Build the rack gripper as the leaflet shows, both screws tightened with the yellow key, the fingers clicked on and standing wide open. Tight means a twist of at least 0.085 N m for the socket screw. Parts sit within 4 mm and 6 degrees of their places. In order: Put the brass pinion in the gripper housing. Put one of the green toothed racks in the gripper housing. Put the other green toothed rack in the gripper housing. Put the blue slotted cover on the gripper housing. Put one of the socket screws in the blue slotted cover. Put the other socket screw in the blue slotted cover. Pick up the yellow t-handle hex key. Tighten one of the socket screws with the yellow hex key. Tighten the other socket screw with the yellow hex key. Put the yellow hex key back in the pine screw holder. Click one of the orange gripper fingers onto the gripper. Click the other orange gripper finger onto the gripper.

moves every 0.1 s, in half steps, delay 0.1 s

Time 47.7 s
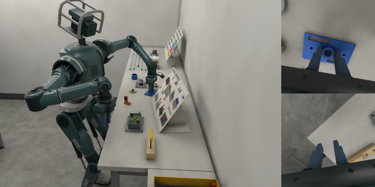C527 R466672502500600500552500586026e393629483 L529711675501600501453501412029e487626730

L480446468500496500500
L466448441500492500500
L460456418500490500500
L461466402502488501500e553478453
L466474393501488503500e565474435
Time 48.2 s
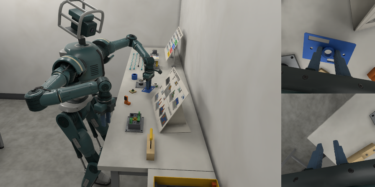C527 R466672502500600500552500586026e393629483 L523699663501600501458501409029e490623728

L470476386499488502500e569476418
L471478382498486499500e566480407
L473482381498486499500e560484401
L475486382499488502500e553488394
L474486384499488502500e544492390
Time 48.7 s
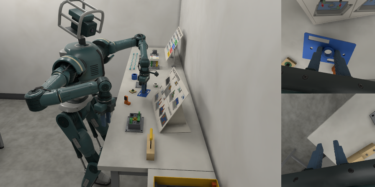C527 R466672502500600500552500586026e393629483 L514692632501600501470501405029e508617704

L477484383498488499500e533488388
L476486385498488499500
L477486386500488500500
L477488386500488500500
L477488386498488499500
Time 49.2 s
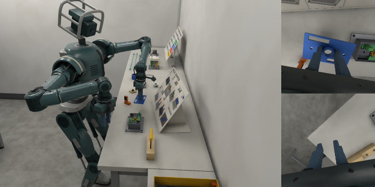C527 R466672502500600500552500586026e393629483 L507689600500600502481502402029e516615673

L479488387498488499500
L481490391498488499500
L483498404498490499500
L485508419498492499500
L490522449498494499500
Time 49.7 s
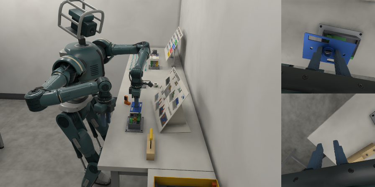C527 R466672502500600500552500586026e393629483 L501686570500600501492501400029e512617643

L496530476
L500526493
L503518499500500500500
L502510501
hold
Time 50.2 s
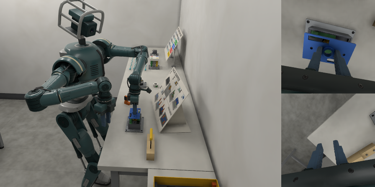C527 R466672502500600500552500586026e393629483 L500692563500600501495501400029e509621636

hold
hold
L500504500
L502508501
L500510500
L500510500
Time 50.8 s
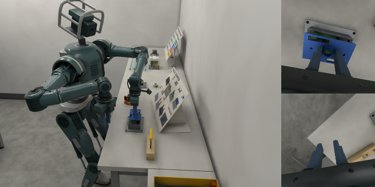C527 R466672502500600500552500586026e393629483 L500694563500600501495501400029e509622636

L500510500
L500510500
L500510500
L500510500
L500510500
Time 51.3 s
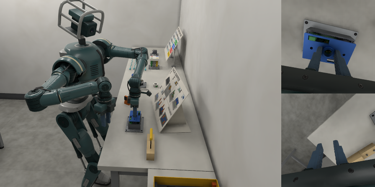C527 R466672502500600500552500586026e393629483 L500697563500600501495501400029e509623635

L500510500
L500510500
L500510500
L500510500
L500500500
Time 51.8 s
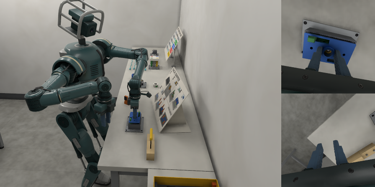C527 R466672502500600500552500586026e393629483 L500699563501600501495501400029e509625635

hold
hold
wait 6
L501502498
hold
hold
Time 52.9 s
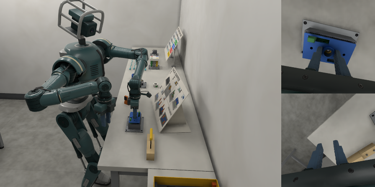C527 R466672502500600500552500586026e393629483 L500699563500600501495501400029e509625635

hold
L500502500
L500506500
L500508500
L499508502
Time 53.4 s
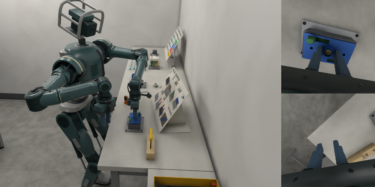C527 R466672502500600500552500586026e393629483 L500701563500600501495501400029e509625635

L499508502
hold
L500504500
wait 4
L500506500
hold
L498506499500498500500
L497506501
hold
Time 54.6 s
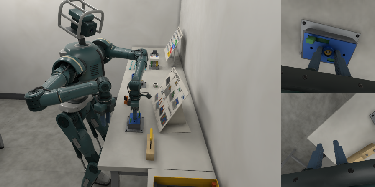C527 R466672502500600500552500586026e393629483 L500702563501600501495501400029e509626635

hold
L500504500
L500506500
hold
hold
L500500500
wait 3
R513506506500496500500 L500500500500500500514
R530512512500492500500 L500498500500500500513
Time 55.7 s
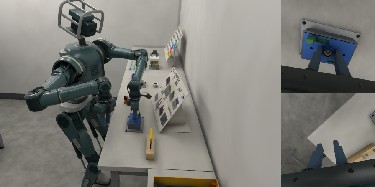C527 R466672502500600500552500586026e393629483 L500702563501600501496501400029e509626635

R551522520500488500500 L500488500
R568528527500484500500 L501474503
R588536537500480500500 L503454518
R603540544500476500500 L507440538
R609544548498474499500 L511444569
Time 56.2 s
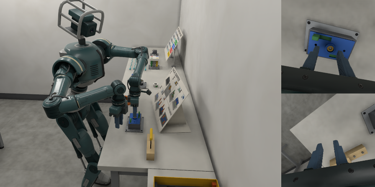C527 R484680509500600500538500592026e411637483 L500694565501600501496501400042e510623637

R612546547499474497500 L514454597
R610546546499474497500 L516466612
R603546544499474497500 L518474618
R589540535498478499500 L518480621
R574532528498482499500 L519484623
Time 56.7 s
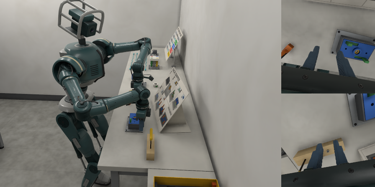C527 R513693522500600500515500599026e441647493 L504683593501600500496500400042e515614663

R554520520499488497500 L520488626
R535512513501492498500 L521488624e470494626
R516506505501496498500 L522488618e461498617
L523486617e452504614
L524486619e441512612
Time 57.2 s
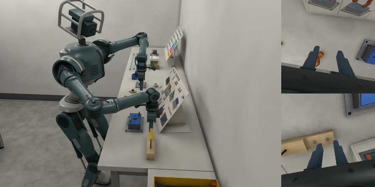C527 R523697526500600500506500600026e452649501 L510680626501600500496500400042e510612698

L523488621502500501500e430518610
L522488623e421522602
R500500500 L522486623502500501500e415526593
L522484623e413526577
L522484618
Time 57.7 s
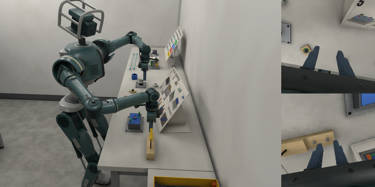C527 R523697526500600500506500600026e452649501 L516675659500600500496500400042e490617727

L517488601
L515492581
L511494557
L507496538502500501500
L503498518
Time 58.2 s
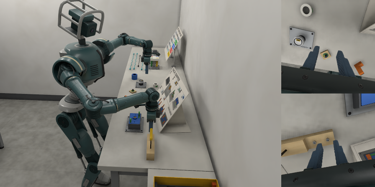C527 R523697526500600500506500600026e452649501 L520673681500600500496500400042e473624739

L501500506
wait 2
R500508500
R501522498
R502534497 L500500500
R504538498
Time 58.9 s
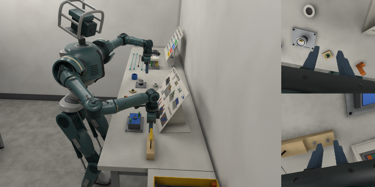C527 R523699526500600500506500600026e452650501 L520673683500600501496501400042e472625739

R503534499
R500526500
R500514500500498500474
R500506500
hold
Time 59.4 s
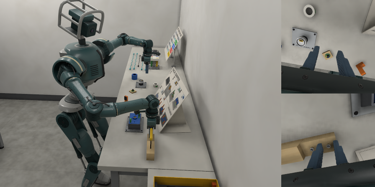C527 R524707525500600500506500600025e451653502 L520673683500600501496501400042e472625739

R500500500
hold
hold
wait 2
R500484500
R498468503
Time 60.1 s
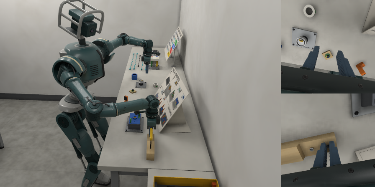C527 R524707525500600500505500600008e451653502 L520673683500600501496501400042e472625739

R491454518
R480446539
R469448568
R460456593500502500500
R454466606
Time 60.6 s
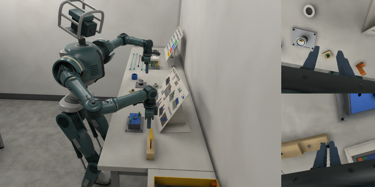C527 R520695534501600500505500600008e452650501 L520673683500600501496501400042e472625739

R452470609e524484515
R452478609e532476520
R452486609e536476525
R456508595e531496529
R464526572
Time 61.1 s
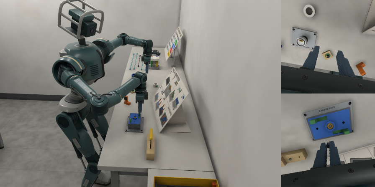C527 R507688563501600500506500600008e459646506 L520673683500600501496501400042e472625739

R478538543
R491538518
R498530506
R499520502
R500512500
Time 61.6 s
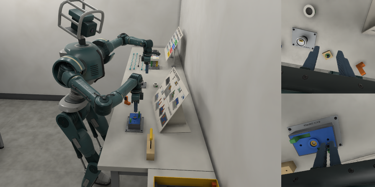C527 R502696574501600500506500600008e461650510 L520673683500600501496501400042e472625739

hold
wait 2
R500500500
R498504499
R497506501
R497506501
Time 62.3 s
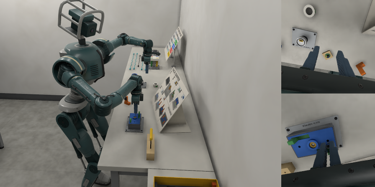C527 R501698574501600500506500600008e461651510 L520673683500600501496501400042e472625739

R498508499
R498508499
R500508500
R500510500
R500510500
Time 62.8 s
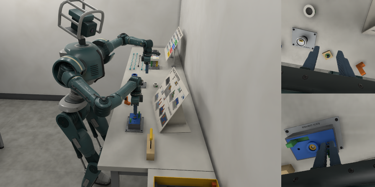C527 R501700574501600500506500600008e460652510 L520673683500600501496501400042e472625739

R500508500
hold
R500502500
hold
hold
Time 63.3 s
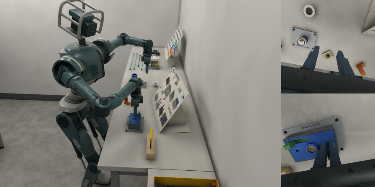C527 R501702574501600500506500600008e460653510 L520673683500600501496501400042e472625739

R500500500497500501514
R500500500497500501509
R500500500500500500500
hold
R500492500
R500480500
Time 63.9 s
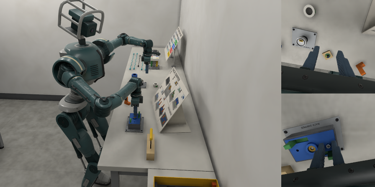C527 R501702574500600499506501600017e460653510 L520673683500600501496501400042e472625739

R502462497500506500500
R505442489500512500500
R512442470500530500500
R522460438500558500500
R531482418500578500508
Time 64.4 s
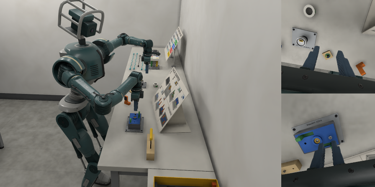C527 R502690571501600499518501598017e461648509 L520673683500600501496501400042e472625739

R532498412500586500500
R534510413500586500500
R534518413500586500500
R534520413500586500500
R535518411500586500500
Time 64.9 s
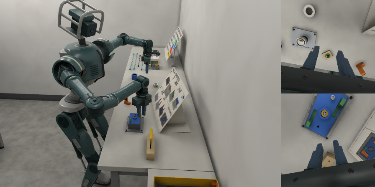C527 R512690547500600500583500556025e452647501 L520673683500600501496501400042e472625739

R534516413500586500500
R534516417498582499500
R529514424498574499500
R524514437500562500500
R517512451500546500500
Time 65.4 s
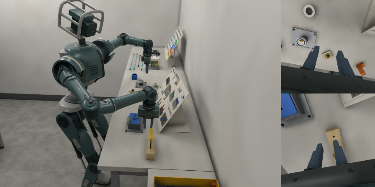C527 R520695523499600500598501482025e449648499 L520673683500600501496501400042e472625739

R511508467498532499500
R507504481498518499500
hold
hold
R500500500
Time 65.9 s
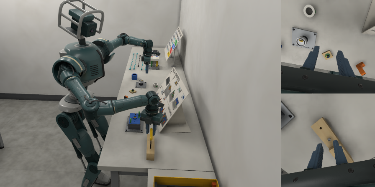C527 R523697514500600500590500456025e449649499 L520673683500600501496501400042e472625739

hold
R501508498
R499522497
R499534497
R500540496
R502536497
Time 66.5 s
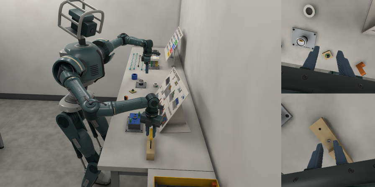C527 R523701514499600500590500456025e449650499 L520673683500600501496501400042e472625739

R500526500
R500514500498500499475
hold
hold
hold
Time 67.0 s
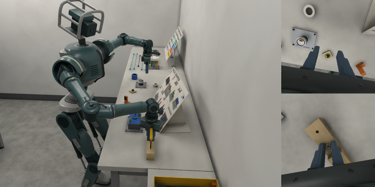C527 R523707514500600499590500456011e449652500 L520673683500600501496501400042e472625739

hold
R500500500
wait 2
R500486500
R499470502500496500500
R489456514500478500500
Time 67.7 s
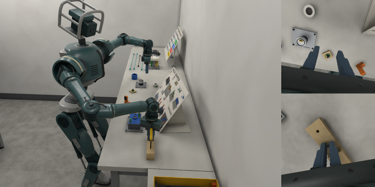C527 R523705514500600499590500457008e449652500 L520673683500600501496501400042e472625739

R479452529501456503500
R471462546501434503500
R465476559500416500500
R462484564500408500500
R461486565502408501500
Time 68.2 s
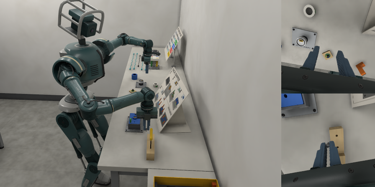C527 R516695525500600499599500512008e447648497 L520673683500600501496501400042e472625739

R462488564502408501500
R463490562500408500500
R463490562500408500500
R463490562502408501500
R467498555502416501500
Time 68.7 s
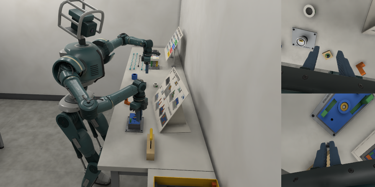C527 R506692544501600499553500585008e446647496 L520673683500600501496501400042e472625739

R473508547500430500500
R480520535500450500500
R487526520500470500500
R494524510
R498520503500496500500
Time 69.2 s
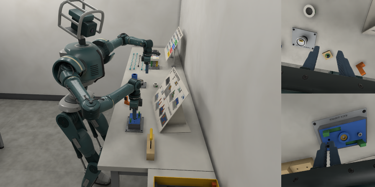C527 R500696554501600500506500600008e448649498 L520673683500600501496501400042e472625739

hold
hold
hold
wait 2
R503504499
R504508500
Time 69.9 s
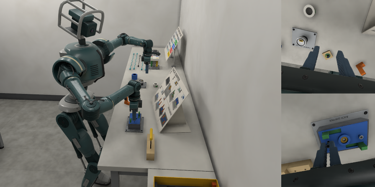C527 R500698554501600500506500600008e448650498 L520673683500600501496501400042e472625739

R503510502
R502508501
R500508500
R500510500
R500500500
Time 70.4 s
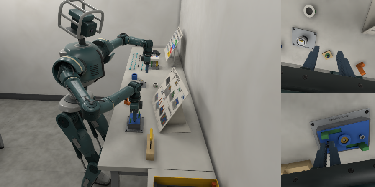C527 R500699554501600500506500600008e448651499 L520673683500600501496501400042e472625739

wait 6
R500502500
hold
R498502499
hold
R497502501
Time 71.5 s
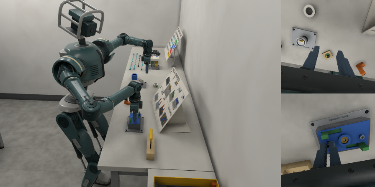C527 R500699554501600500506500600008e448651499 L520673683500600501496501400042e472625739

hold
R500502500
R503504499
R500506500
R500506500
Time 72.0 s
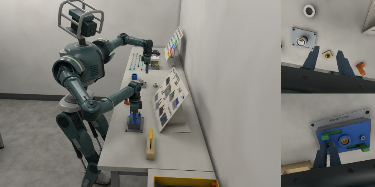C527 R500700554501600500506500600008e448651499 L520673683500600501496501400042e472625739

R500506500
R500504500
hold
hold
R500500500500500500515
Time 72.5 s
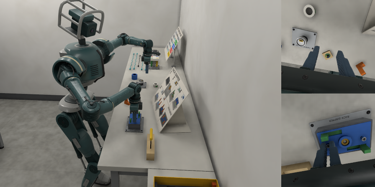C527 R500701554501600500506500600008e448652499 L520673683500600501496501400042e472625739

R500500500500500500509
hold
hold
R500496500
R500482500
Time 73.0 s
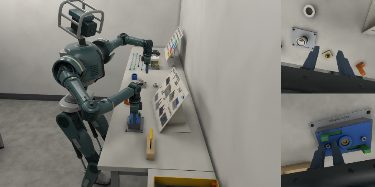C527 R500701554501600500506500600017e448652499 L520673683500600501496501400042e472625739

R501466498500498500500
R504444490500492500500
R509428475500480500500
R520428442500458500500
R532436412500436500521
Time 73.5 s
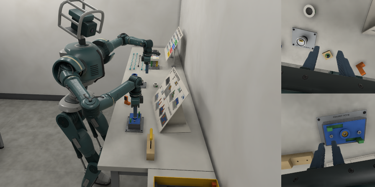C527 R501688550501600500494500600017e448646497 L520673683500600501496501400042e472625739

R537446393499422502500
R537456389499416502500
R540466385500414500500
R541472386500412500500
R543474387498412499500
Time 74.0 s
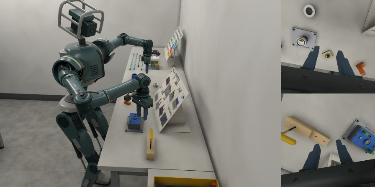C527 R511675520501600501427500569038e443637492 L520673683500600501496501400042e472625739

R542478392498416499500
R536490407498428499500
R528504426498442499500
R518520457497464501500
R509524482497484501500
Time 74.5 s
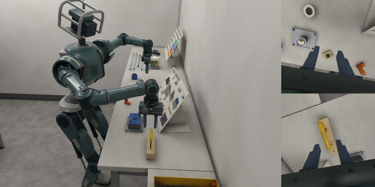C527 R519672495500600501401500510038e446632493 L520673683500600501496501400042e472625739

R503518495
hold
hold
hold
R502510501
R503524502501500498500
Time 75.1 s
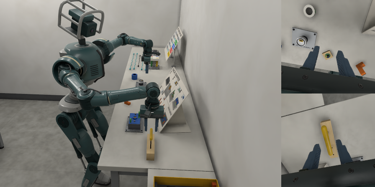C527 R520675494500600500400500506038e447633494 L520673683500600501496501400042e472625739

R503540502
R502552501
R500552500
R500548500
R500536500
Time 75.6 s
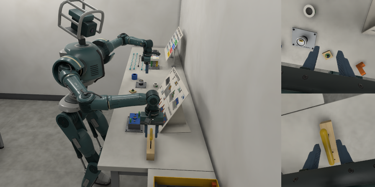C527 R520686494501600501400500506038e446637494 L520673683500600501496501400042e472625739

R502524501500500500462
R500514500
hold
hold
hold
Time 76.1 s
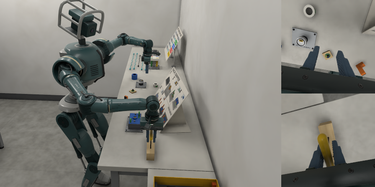C527 R520692494500600501400500506016e446640494 L520673683500600501496501400042e472625739

hold
hold
hold
R500486500
R500470500
R499448502
